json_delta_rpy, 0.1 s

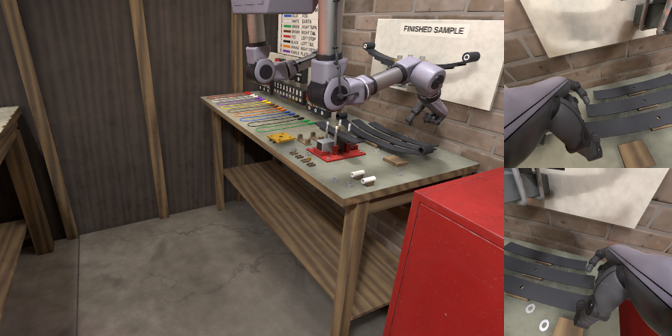R 475 -198 1003, 0 42 -91, 99 -13 -6, 36, tips 15 12 114, 24 81 116, 5 44 74, -11 40 66, -27 38 59. L 476 186 1004, -1 -42 -91, -99 -11 7, 35, tips 16 -12 115, 24 -81 116, 5 -43 74, -11 -40 66, -27 -37 59. Base. Camera -534 -977 1353, 39 82 -41, 90 -43 -1

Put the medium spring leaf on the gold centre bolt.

{"right": {"position": {"x": 23.1, "y": 4.9, "z": -15.6}, "rotation": {"roll": 1.8, "pitch": 0.1, "yaw": -0.1}, "grip": 0.33, "thumb": {"thumb_x": 0.1, "thumb_y": -4.8, "thumb_z": -0.9}, "index": {"index_x": 1.0, "index_y": 3.9, "index_z": 0.0}, "middle": {"middle_x": 0.0, "middle_y": 0.3, "middle_z": 3.1}, "ring": {"ring_x": 0.0, "ring_y": 0.0, "ring_z": 2.0}, "little": {"little_x": 0.0, "little_y": 0.0, "little_z": 2.0}}, "left": {"position": {"x": 23.6, "y": -6.5, "z": -16.7}, "rotation": {"roll": -1.3, "pitch": 0.1, "yaw": 0.0}, "grip": 0.34, "thumb": {"thumb_x": 0.1, "thumb_y": 5.7, "thumb_z": -0.9}, "index": {"index_x": 0.0, "index_y": -5.9, "index_z": 0.0}, "middle": {"middle_x": 0.0, "middle_y": 0.0, "middle_z": 2.8}, "ring": {"ring_x": 0.0, "ring_y": -1.0, "ring_z": 2.0}}}
